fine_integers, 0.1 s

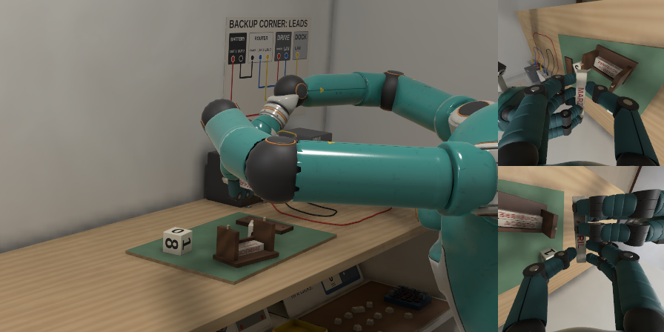R 552 -134 186, 35 63 -69, 9 71 70, 11, tips 0 -14 145, 12 14 146, -12 14 146. L 512 -105 176, -11 -73 -67, 35 61 -72, 10, tips 0 14 145, 12 -13 147, -12 -13 146. Camera 208 1465 564, 19 -96 -21, -98 -20 5
55237,-13444,18630,3088,26283,10478,1144,0,-1440,14494,1151,1436,14618,-1151,1393,14642,51189,-10510,17624,5661,27756,-12513,1009,0,1392,14467,1151,-1321,14652,-1152,-1332,14625

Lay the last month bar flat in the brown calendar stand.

55235,-13454,18618,3085,26287,10468,1580,0,-1740,14494,1151,1736,14618,-1152,1693,14642,51186,-10506,17641,5661,27754,-12510,0,0,348,14069,1151,-368,14324,-1151,-530,14297
